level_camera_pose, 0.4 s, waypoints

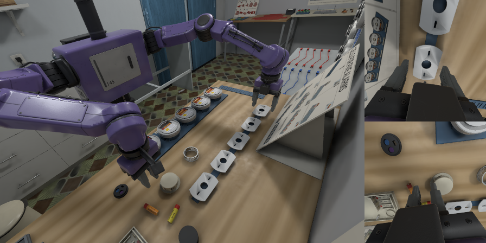R -148 409 266, 0 100 0, 59 0 81, 24. L 310 442 612, 0 100 0, -76 0 65, 70. Base. Camera 485, -8 62 78, 99 13 0
R463602316500600500559500581024 L577610403500600500424500565070 B500500500

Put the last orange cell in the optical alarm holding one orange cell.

R462612302500600500549500587024
